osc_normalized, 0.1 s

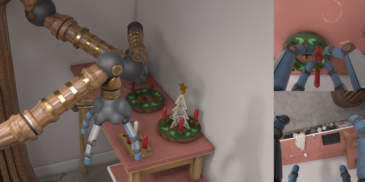R 677 -40 342, 0 0 -100, 0 100 0, 195, tips 0 -110 179, 109 0 179, 0 109 179, -109 0 179. L 268 679 121, 0 0 -100, -98 -21 0, 44, tips 0 32 179, 32 0 179, 0 -31 179, -32 1 179. Base. Camera 1312 -848 1147, -48 72 -51, 82 57 3

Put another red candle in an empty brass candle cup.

[0.000, 0.000, 0.000, 0.000, 0.000, 0.000, -1.00, 0.000, 0.000, 0.000, 0.000, 0.000, 0.000, 0.000, 0.000, 0.000, 0.000, 0.000, 0.000, 0.013, -0.023, 0.084, 0.000, 0.000, 0.000, 0.55, 0.000, 0.000, 0.000, 0.000, 0.000, 0.000, 0.000, 0.000, 0.000, 0.000, 0.000, 0.000, 0.000, 0.000, 0.000]
